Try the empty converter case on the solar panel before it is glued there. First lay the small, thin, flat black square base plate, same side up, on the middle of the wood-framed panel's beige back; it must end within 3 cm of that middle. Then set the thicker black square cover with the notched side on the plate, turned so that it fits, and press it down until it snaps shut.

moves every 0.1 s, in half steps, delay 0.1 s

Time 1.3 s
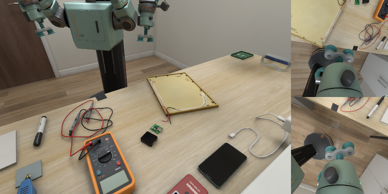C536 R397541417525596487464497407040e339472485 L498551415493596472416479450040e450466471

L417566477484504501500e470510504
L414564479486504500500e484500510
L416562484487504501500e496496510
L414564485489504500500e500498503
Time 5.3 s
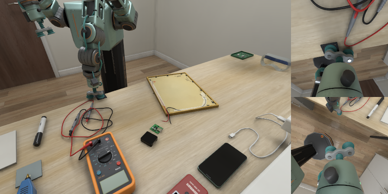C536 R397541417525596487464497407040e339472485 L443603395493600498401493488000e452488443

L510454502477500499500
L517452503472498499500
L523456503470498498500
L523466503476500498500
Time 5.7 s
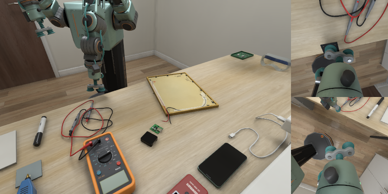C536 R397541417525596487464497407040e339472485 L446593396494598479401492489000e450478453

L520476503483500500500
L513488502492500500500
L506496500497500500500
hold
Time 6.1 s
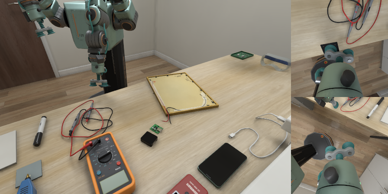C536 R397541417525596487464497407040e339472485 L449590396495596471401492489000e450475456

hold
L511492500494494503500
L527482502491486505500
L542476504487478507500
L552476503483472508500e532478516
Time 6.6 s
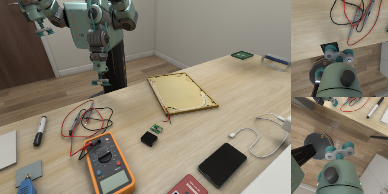C536 R396541417525596487464497407040e339472485 L452588396496595468402490485000e451474457

L557480501481468509500e535482514
L557482501483466511500e531484512
L557484501484466510500e527488511
L557484501484466510500
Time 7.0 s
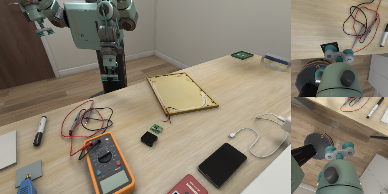C536 R397541417525596487464497407040e339472485 L463584397498590456408481465000e458470461

L556488504483466511500
L554488504483466511500
L555490503486466511500
L555490503487466512500
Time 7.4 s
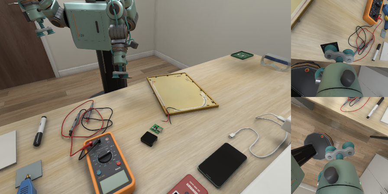C536 R397541417525596487464497407040e339472485 L475581398505584446422469446000e463468462

L556492504488466514500
L556494504488466514500
L556496504490466512500
L556496504491466514500
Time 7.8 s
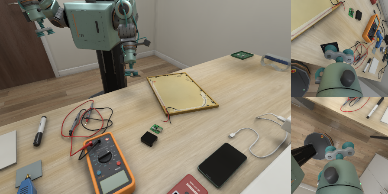C536 R397541417525596487464497407040e339472485 L489579399512579440444456430000e470467462

L555496506493466515500
L558498506494464517500
L561500506495464515500
L561502506497466517500
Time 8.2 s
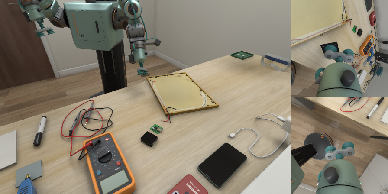C536 R397541417525596487464497407040e339472485 L499579400518578440466448422000e476467462

L559504507500466517500
L561506509500466517500
L562506507500466517500
L563510509501466518500
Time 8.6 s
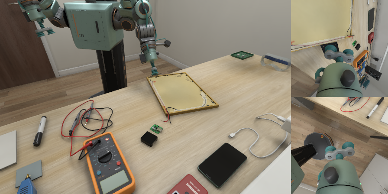C536 R397541417525596487464497407040e339472485 L512580402523580445493445417000e484467462

L565512510502466517500
L565514510502466517500
L566518512502466517500
L565522510501468516500
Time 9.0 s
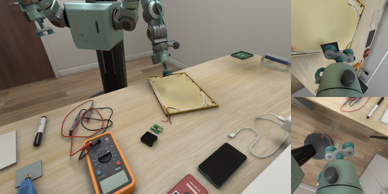C536 R397541417525596487464497407040e339472485 L525583404525585453522448418000e494469462

L552524508501476513500
L535522505500484508500
L518512505500492503500
hold
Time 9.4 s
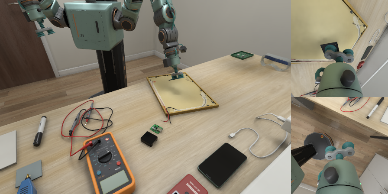C536 R397541417525596487464497407040e339472485 L537588406524588458542452423000e503473461

hold
L499498499500500500500
L500500500
L500500500
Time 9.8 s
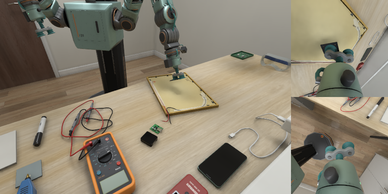C536 R397541417525596487464497407040e339472485 L537588406525588459543452423000e503474461

L500500500500500500500
L504506496507500504500
L510514493514500509500
L513522490524500513500
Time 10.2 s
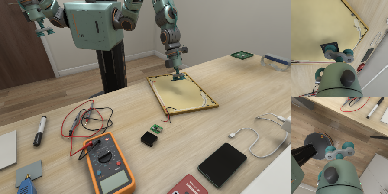C536 R396541417525596487464497407040e339472485 L538589405523590463544456421000e503474460

L514526489531500518500
L512532492532500519500
L509534495531500518500
L506532497526500516500
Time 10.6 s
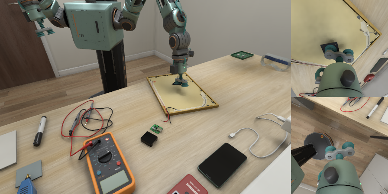C536 R397541417525596487464497407040e339472485 L541595404510598483548480415000e507480455

L503528497521500513500
L500522500513500507500
L499518501
L500514500
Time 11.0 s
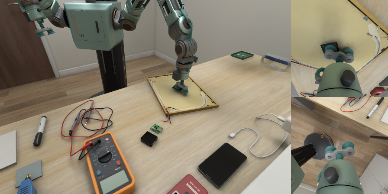C536 R397541417525596487464497407040e339472485 L541600403502600497549496413000e510488449

L500512500
L500508500
L500504500
L500502500
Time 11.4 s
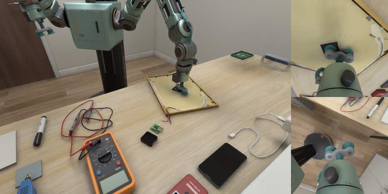C536 R397541417525596487464497407040e339472485 L541603403502600497549496413000e511490448

L500502500499500499530
hold
hold
hold
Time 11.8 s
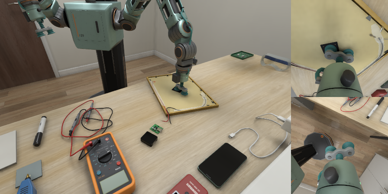C536 R397541417525596487464497407040e339472485 L541603403502600497549496413040e511490448

hold
hold
L500490500
L499482499
L494468494496502498500
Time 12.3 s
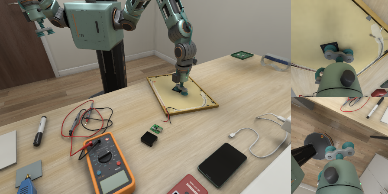C536 R397541417525596487464497407040e339472485 L541602403503600496549495413040e511489448

L489454486490506496500
L478446471483510491500e480462522
L470448460478514488500e473464521
L466456452472516485500
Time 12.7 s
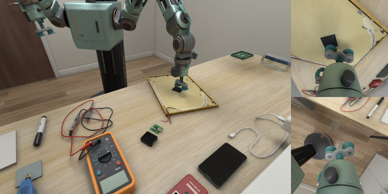C536 R397541417525596487464497407040e339472485 L539594400506599489545488412040e507483452

L463464450471518487500
L462470448471518487500
L462476448472518485500
L460478447472520485500
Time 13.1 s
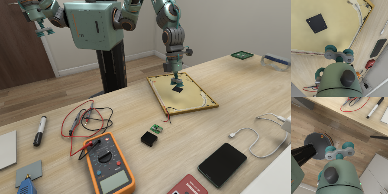C536 R397541417525596487464497407040e339472485 L531586389513594468532466412040e501478454

L456482445475522485500
L453486439476522484500
L448490434478524485500
L442494425485528487500
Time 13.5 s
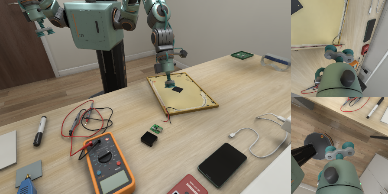C536 R397541417525596487464497407040e339472485 L523582377517584449513447416040e493478451

L440500419495530486500
L438508415505530487500
L438514415512530489500
L441520418517528492500
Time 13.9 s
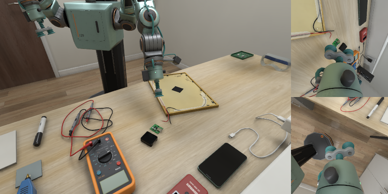C536 R397541417525596487464497407040e339472485 L511582360513580442490443418040e485484443

L443526422523526492500
L447532427524524494500
L452536432523520495500
L465534448518514496500
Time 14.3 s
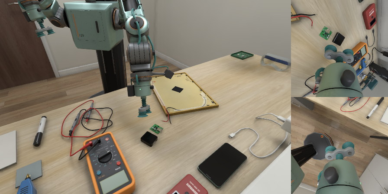C536 R397541417525596487464497407040e339472485 L499587342508588454470458414040e479499432

L477526467511510497500
L489512486
hold
L500500500
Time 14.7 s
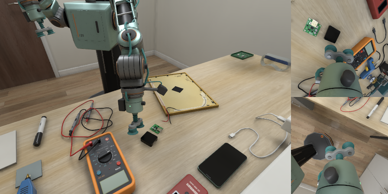C536 R397541417525596487464497407040e339472485 L493593334507592462463467413040e478512426

L500500500
L501500499
L512502492504500504500
L522508485508498512500
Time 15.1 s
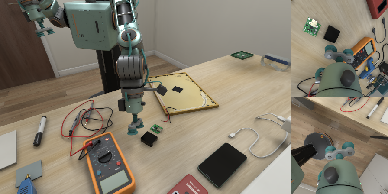C536 R397541417525596487464497407040e339472485 L493593334506592462463466413040e478512426

L532518478512496516500
L536524477515496519500
L530528482514498517500
L521530491510498513500
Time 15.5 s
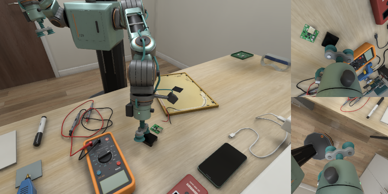C536 R397541417525596487464497407040e339472485 L499596330497595470468471410040e488527423

L511526497507498507500
L503518500
L500514500
L499512499
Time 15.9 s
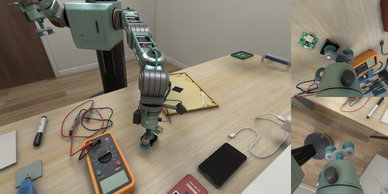C536 R397541417525596487464497407040e339472485 L502601329492597475471474408040e492546423

L499510499e499490499
Re500500500 L499506499e499482499
Le500490500
Re500492497
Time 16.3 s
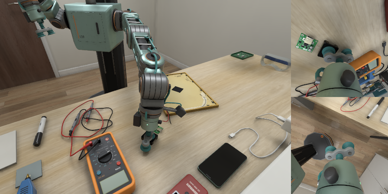C536 R397541417525596487464497407040e339473486 L502603329492597475471474408040e491546423

hold
hold
hold
hold
